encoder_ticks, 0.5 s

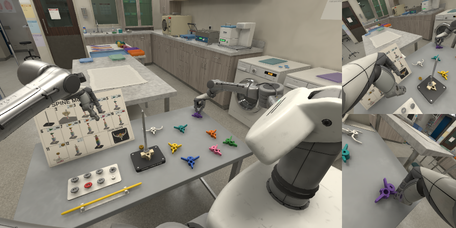R joints 77 66 -81 63 120 -48 -24, 778 -448 785, -5 9 -99, 88 48 0, 0, tips 18 44 134, 17 59 136, 7 47 75, -11 44 66. L joints 96 80 -68 110 108 -60 39, 628 214 1063, -13 -32 -94, -93 38 0, 21, tips 14 -25 134, 17 -76 136, 7 -47 81, -11 -43 71. Torso joints 530. Base. Camera 7 287 1394, 72 -47 -51, -55 -84 0
2919,2798,1128,2761,3411,1502,1772,0,18,44,134,17,59,136,7,47,75,-11,44,66,3139,2961,1277,3298,3281,1368,2492,21,14,-25,134,17,-76,136,7,-47,81,-11,-43,71,530,0,0,2048

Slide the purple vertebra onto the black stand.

2947,2805,1111,2760,3424,1488,1775,0,23,83,111,26,18,110,7,47,69,-11,45,61,3138,2961,1277,3298,3280,1368,2492,21,15,-25,134,17,-76,135,7,-47,81,-11,-43,71,530,0,0,2048
